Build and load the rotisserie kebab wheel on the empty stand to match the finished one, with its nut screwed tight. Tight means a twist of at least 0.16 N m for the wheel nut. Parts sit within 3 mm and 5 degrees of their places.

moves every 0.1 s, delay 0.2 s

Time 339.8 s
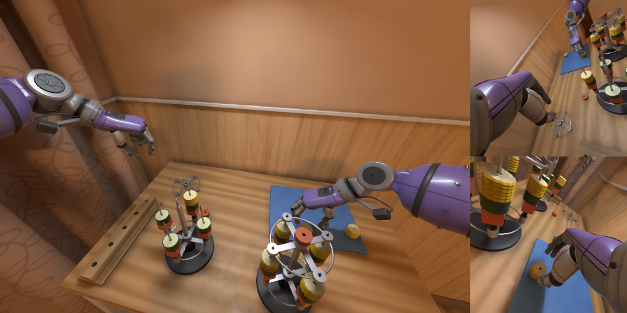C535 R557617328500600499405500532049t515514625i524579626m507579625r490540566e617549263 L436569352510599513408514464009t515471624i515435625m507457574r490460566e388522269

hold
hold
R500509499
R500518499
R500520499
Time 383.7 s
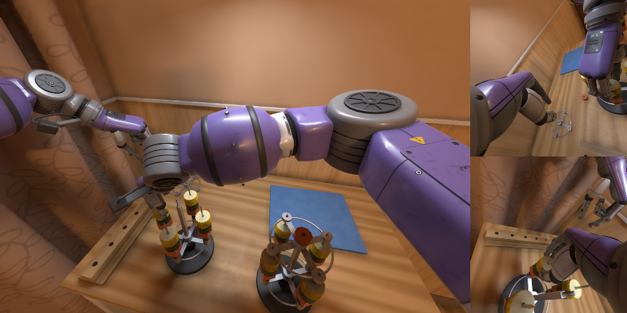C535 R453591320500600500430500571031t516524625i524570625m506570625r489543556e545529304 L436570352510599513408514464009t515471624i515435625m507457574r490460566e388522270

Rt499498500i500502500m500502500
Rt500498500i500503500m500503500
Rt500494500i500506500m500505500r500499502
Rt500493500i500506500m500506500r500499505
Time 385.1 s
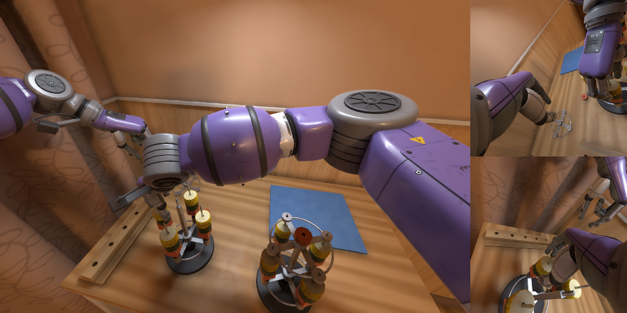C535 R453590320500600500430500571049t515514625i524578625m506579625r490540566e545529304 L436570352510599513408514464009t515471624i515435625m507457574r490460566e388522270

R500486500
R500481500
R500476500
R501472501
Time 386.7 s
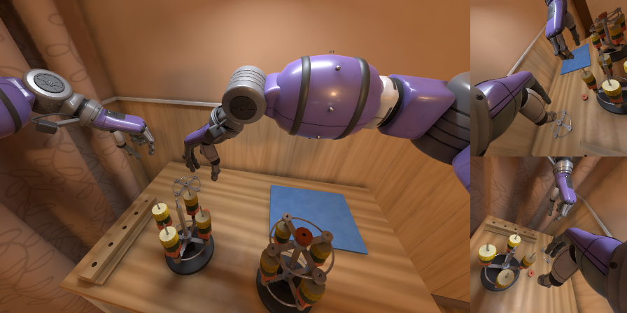C535 R485569333500600500417500556049t515514625i524578625m506579625r490540566e577523298 L436569352510599513408514464009t515471624i515435625m507457574r490460566e388522269

R537506507499491500500
R536507506499491500500
R532507504500493500500
R527507503500494500500e516506489
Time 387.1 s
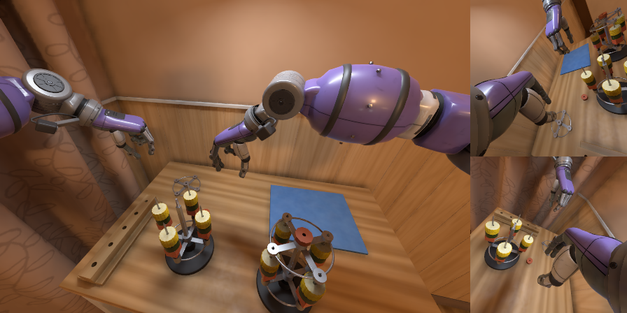C535 R502571336500600500411500545049t515514625i524578625m506579625r490540566e589529292 L436569352510599513408514464009t515471624i515435625m507457574r490460566e388522269

R521506503500494499500e511503492
R518504503500495499500
R514505502499497500500
R510502502500498500500
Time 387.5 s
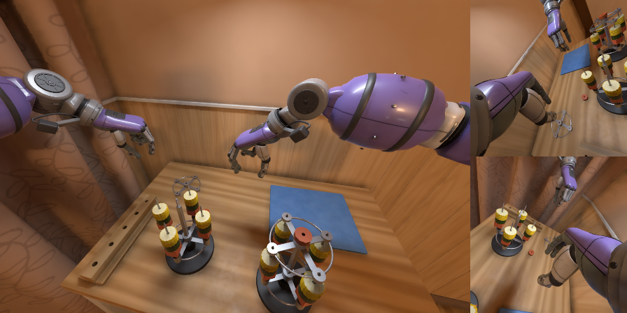C535 R512575338500600500407500537049t515514625i524578625m506579625r490540566e595532289 L435570352510599513408514464009t515471624i515435625m507457574r490460566e388522270

hold
R501500500
hold
hold
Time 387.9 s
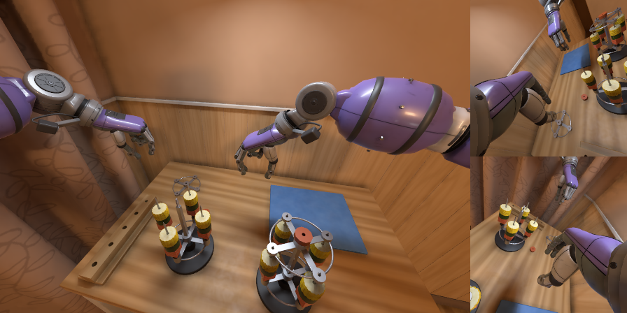C535 R514575338500600500406500535049t515514625i524578625m506579625r490540566e596532288 L435569352510599513408514464009t515471624i515435625m507457574r490460566e388522270

Lt500501500i500498500m500500501
Lt500510502i500488502m499499511
Lt500524502i502475502m498488532
Lt500534499i505468499m497459546
Lt500531497i505473497m500441537
Li506484497m502456516
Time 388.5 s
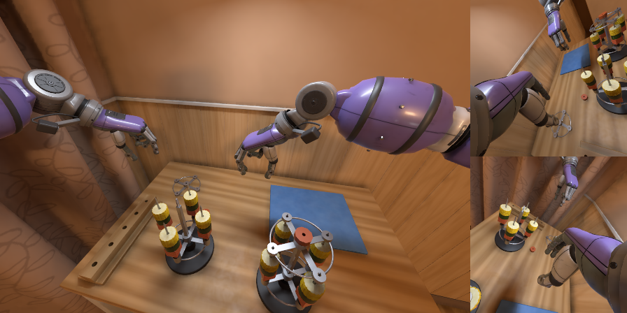C535 R514575338500600500406500535049t515514625i524578625m506579625r490540566e597532288 L435569352510599513408514464051t515493626i517410627m504443609r490460566e388522270

Lm502475501
Lm501491499
hold
hold
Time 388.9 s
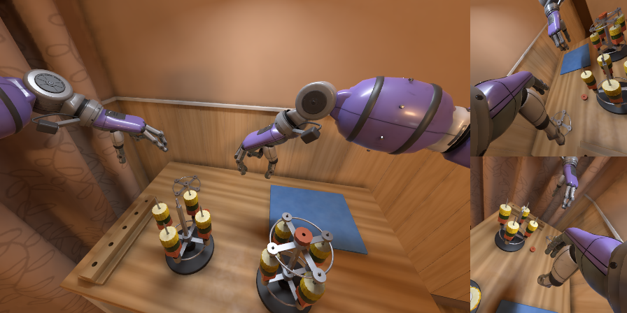C535 R514575338500600500406500535049t515514625i524578625m506579625r490540566e597532288 L436569352510599513408514464096t515512623i523395624m506395625r490460566e388522270

L501501501500499500500t500495501i501501500m500502500
L501502503499497500500t500489501i501507501m500508500
L502503504499495500500t500485501i500511501m500513500
L502504505499493500500t500487500i500508499m500512500
L503505506498492501500t500488500m500512500
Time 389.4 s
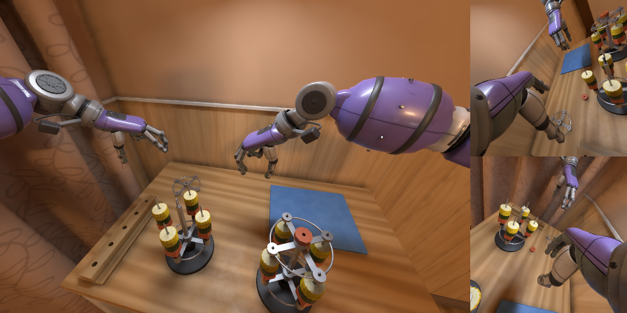C535 R514575338500600500406500535049t515514625i524578625m506579625r490540566e597532288 L436570353510599512409514461088t515504624i524402627m506400625r490460566e389522270

L504505508498490501500t500487500i500506499m500512500
L506506510498488501500t500487500i500511500m500512500
L506508511498487501500t500495500i500512500m500512500
L505509512498487500500t500497500i500512500m500505500
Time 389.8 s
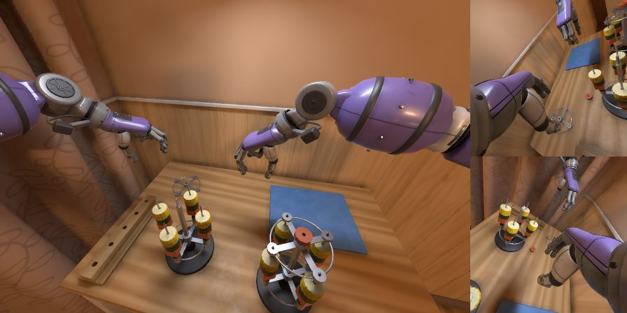C535 R514575338500600500406500535049t515514625i524578625m506579625r490540566e597532288 L437572356507599511415512449058t515487624i523411625m506416625r490460566e390520272

L505509511498487500500t500498500i500505500m500504500
L505510511497486501500t500502500i500501500m501500500
L506509511497486501500t500497500i500501500m500503500r500500499
L505508512498487501500t500499500i500502500m500501500r500501500
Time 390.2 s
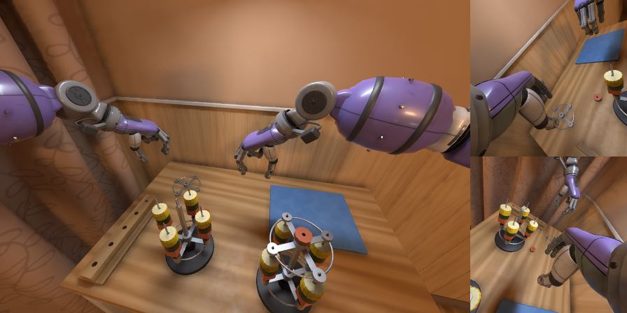C535 R514575338500600500406500535049t515514625i524578625m506579625r490540566e596532288 L440576361504600508427509432043t515482624i523424625m506425625r490460566e394517275

L505508512498487501500t500496500m500501500r500500499
L505508511498487501500t500499500r500500501
L505508510498488501500
L505507509498489501500
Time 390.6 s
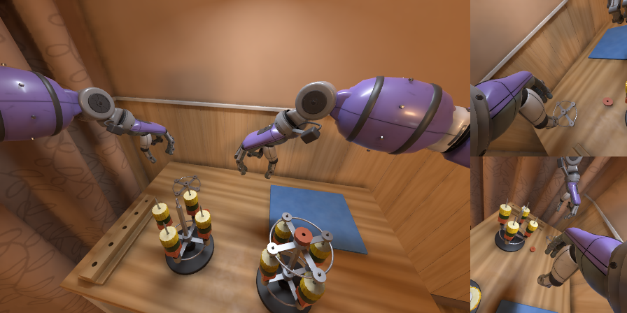C535 R514575338500600500406500535049t515514625i524578625m506579625r490540566e596532288 L442580365502600505440505420040t515481625i523425625m506426625r490460566e398514278

L504506508498490501500
L503505507499492500500
L502504505499494500500
R500500500 L502503504499495500500
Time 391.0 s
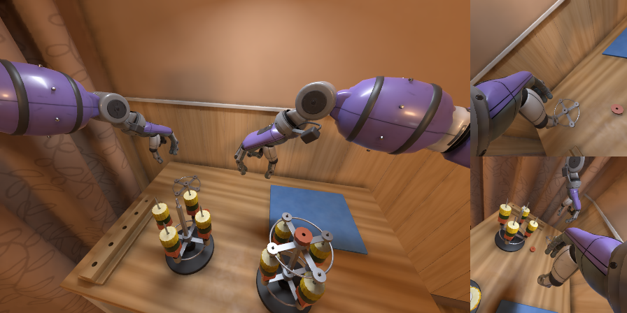C535 R514575338500600500406500535049t515514625i524578625m506579625r490540566e597532288 L444583369500600501456501410040t515480625i523425625m506426625r490460567e406509284

L501502503
L501502502500498501500e501502502
Le500502501
L500500500500500500500
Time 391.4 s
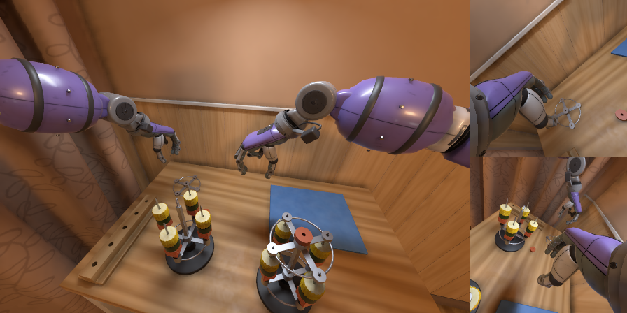C535 R515575338500600500406500535049t515514625i524578625m506579625r490540566e597532288 L445584371500600500462500408040t515480625i523425625m506426625r490460567e408509285

hold
hold
R500501500 L500502500
R500509500499500500500e500520504 L500510499499500500500e497508502
